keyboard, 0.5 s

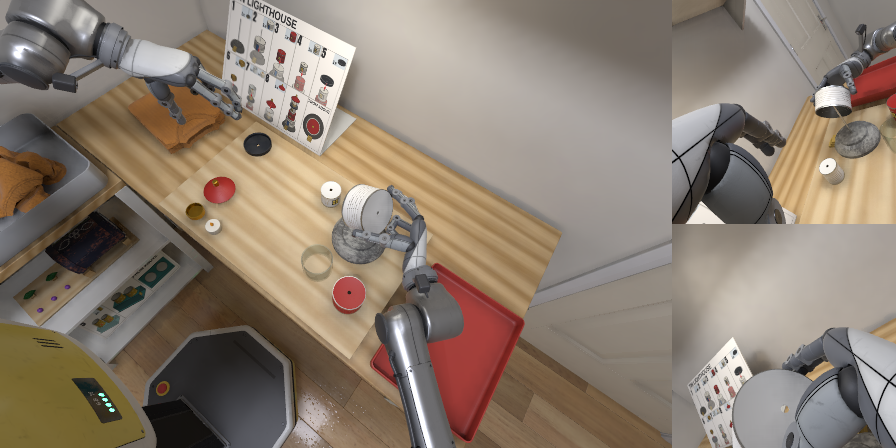R 99 555 298, -76 14 63, 64 0 77, 104, tips 9 -10 133, 25 112 135, 7 113 136, -11 44 71. L -235 438 439, 27 96 0, -96 27 0, 104, tips 9 10 133, 26 -112 135, 6 -113 135, -11 -43 72. Base. Camera 1537, 3 90 44, 100 -3 0

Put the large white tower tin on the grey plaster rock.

R> x21 thumb 1 9 2 index 0 -5 0 middle -1 -7 0 ring 0 0 -1
